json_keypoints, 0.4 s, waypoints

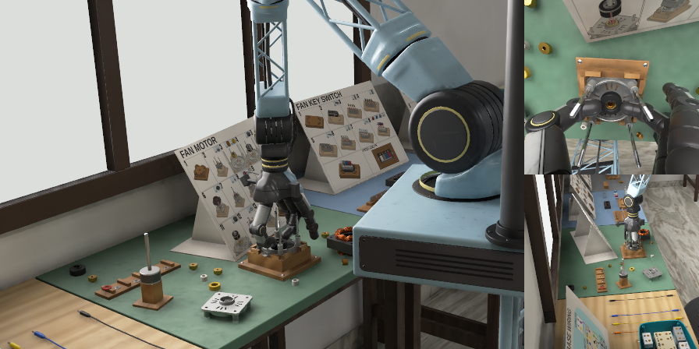R 528 -268 859, 0 0 -100, -28 -96 0, 30, tips 0 -28 158, 30 94 177, 0 25 159, -30 95 176. Base. Camera -184 1257 1524, 42 -86 -29, -90 -42 -6
{"arm": {"points": [527.9, -268.6, 978.6, 535.0, -244.4, 858.7, 521.2, -292.0, 858.5], "thumb": [0.0, -28.3, 158.0], "index": [30.3, 94.3, 176.7], "middle": [0.0, 24.5, 159.4], "ring": [-30.3, 94.9, 176.4]}, "base": [0.0, 0.0, 0.000]}

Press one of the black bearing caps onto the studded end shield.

{"arm": {"points": [528.3, -269.4, 981.9, 532.9, -252.9, 861.9, 523.5, -285.4, 861.9], "thumb": [0.0, -14.8, 152.3], "index": [30.3, 95.0, 176.2], "middle": [0.0, 4.9, 150.8], "ring": [-30.3, 95.4, 176.1]}, "base": [0.2, 0.0, 0.000]}
